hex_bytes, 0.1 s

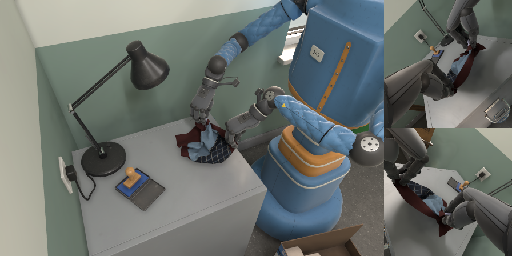R 47 718 787, -2 100 -3, -58 -3 -81, 0, tips 16 37 124, 24 51 125, 6 49 125, -13 47 121. L 157 724 688, -3 100 -1, 97 3 24, 0, tips 16 -37 125, 24 -49 125, 6 -49 125, -13 -48 121. Camera 824, 0 69 72, 100 -1 0

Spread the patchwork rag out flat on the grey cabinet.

8327B87A97FB7F984EFFF8008008008008008008008008008008008007B984D7958088037F1FFF800800800800800800800800800800800800
